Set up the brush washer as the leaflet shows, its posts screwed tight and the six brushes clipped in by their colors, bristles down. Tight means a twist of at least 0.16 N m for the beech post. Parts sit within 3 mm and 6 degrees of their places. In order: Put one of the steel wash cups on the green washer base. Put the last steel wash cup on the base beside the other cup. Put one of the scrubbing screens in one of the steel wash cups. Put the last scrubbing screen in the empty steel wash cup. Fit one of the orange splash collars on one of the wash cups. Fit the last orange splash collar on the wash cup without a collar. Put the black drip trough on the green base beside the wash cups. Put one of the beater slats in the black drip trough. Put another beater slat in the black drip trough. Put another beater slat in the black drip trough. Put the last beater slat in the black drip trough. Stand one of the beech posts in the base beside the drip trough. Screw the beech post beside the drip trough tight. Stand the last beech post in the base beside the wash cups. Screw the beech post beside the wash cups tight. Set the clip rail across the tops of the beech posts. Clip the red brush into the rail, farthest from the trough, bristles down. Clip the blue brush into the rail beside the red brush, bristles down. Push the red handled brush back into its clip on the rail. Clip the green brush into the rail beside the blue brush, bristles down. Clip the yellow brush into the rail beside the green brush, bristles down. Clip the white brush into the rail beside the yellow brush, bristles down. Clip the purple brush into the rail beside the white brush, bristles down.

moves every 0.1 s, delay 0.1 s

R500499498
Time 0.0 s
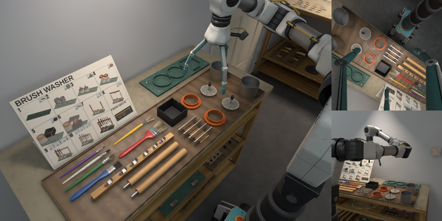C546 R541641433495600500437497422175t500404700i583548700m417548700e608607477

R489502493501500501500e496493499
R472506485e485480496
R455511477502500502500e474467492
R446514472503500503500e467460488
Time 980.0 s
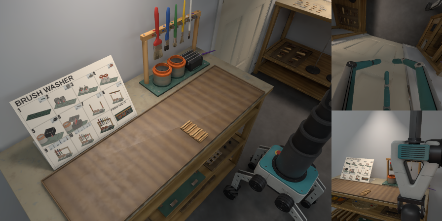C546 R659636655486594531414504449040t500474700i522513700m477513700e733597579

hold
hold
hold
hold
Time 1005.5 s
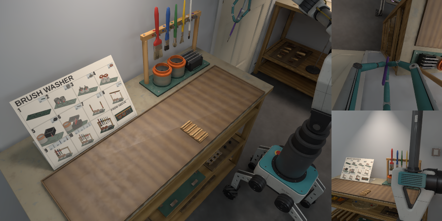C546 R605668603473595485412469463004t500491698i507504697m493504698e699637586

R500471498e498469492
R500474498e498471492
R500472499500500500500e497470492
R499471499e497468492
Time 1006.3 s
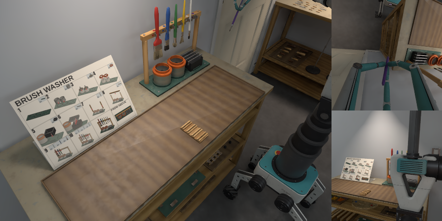C546 R604650603473595485412469463004t500491698i507504697m493504698e698617581

R499469498500500500500e496467494
R500472498e497468494
R500476499e498470495
R500481499e499476497
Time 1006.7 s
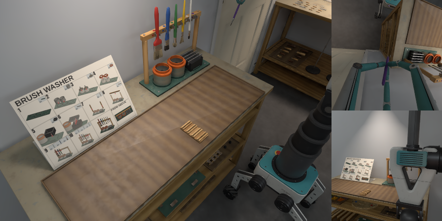C546 R604641603473595485412469463004t500491698i507504697m493504698e697606579

R500486499500500500500
hold
hold
hold
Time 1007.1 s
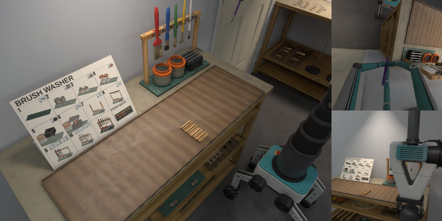C546 R604638603473595485412470463004t500491698i507504697m493504698e697600578

hold
hold
hold
hold
R500498498 B500503500
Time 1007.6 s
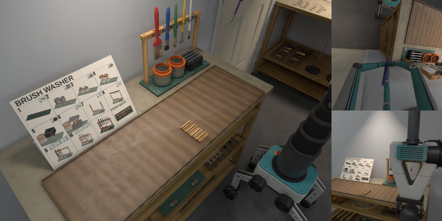C546 R604637603473595485412469463004t500491698i507504697m493504698e697600578

B501511500
B501523500
R496498495500500499500 B502536501
B502548501
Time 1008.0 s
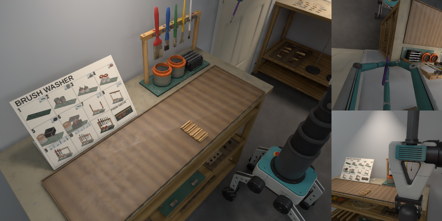C546 R601638601473595484413469463004t500491698i507504697m493504698e694600575

Ri493497497m508495496 B503557501
R497497495 B503564501
B504567502
B503568502
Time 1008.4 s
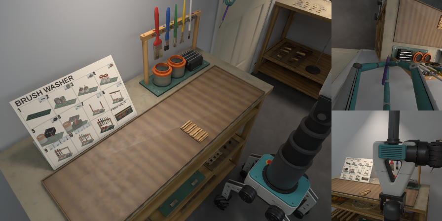C546 R581637582474595484412470462005t500491698i507504697m493504697e675599560

B503567501
B503564501
B503558501
B503550502
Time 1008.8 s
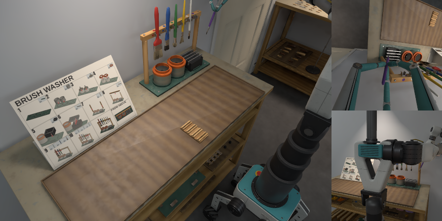C546 R561637563474595484412470462005t500491698i507504697m493504697e656599541

B502540501
B502529501
B501516500
hold
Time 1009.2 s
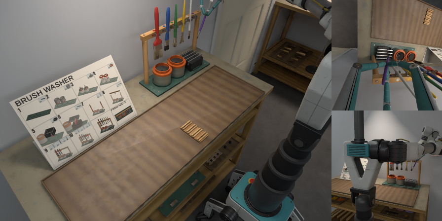C546 R549637553474595484412470462005t500491698i507504697m493504697e644600530

hold
hold
hold
hold
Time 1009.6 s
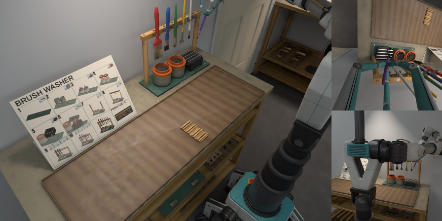C546 R550637554474595484413470462005t500491698i507504697m493504697e643600529

hold
hold
hold
hold
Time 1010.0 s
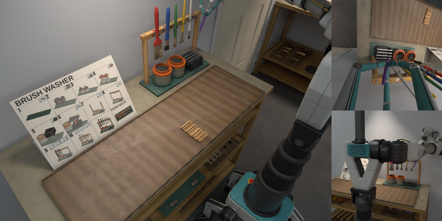C546 R549637553474595484413470462005t500491698i507504697m493504697e642599529

hold
R499499498501500499500
R498498497503500497500
R495498496505500495500
R493497495507500493500
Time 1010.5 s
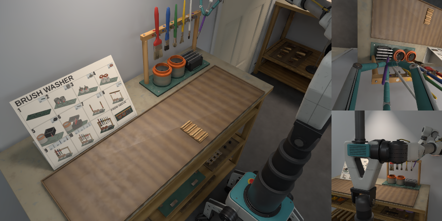C546 R549637553476596485412472462005t500491698i507504697m493504697e641599529

R491498495508499491500
R489498496509499490500
R488499497510499489500
R487499498510500490500
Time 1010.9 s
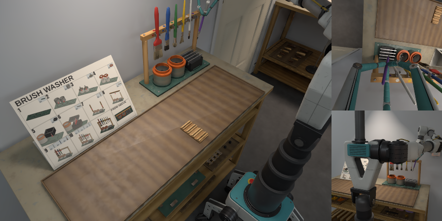C546 R547637553485599494410483459005t500491698i507504697m493504697e636595527

R488499498510500490500
R488498499509500491500
R490499500507499492500
R491499500506499494500
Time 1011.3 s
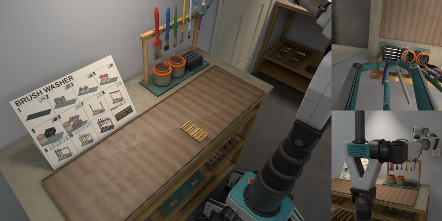C546 R544637554496600504409498458005t500491698i507504697m493504697e627591523

R493499500505500496500
R495499500504500497500
R496498500
hold
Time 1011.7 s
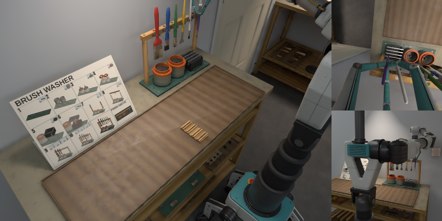C546 R541637555501600509410504457005t500491698i507504697m493504697e621589520

hold
Rt500506498i493497498m508496497
hold
hold
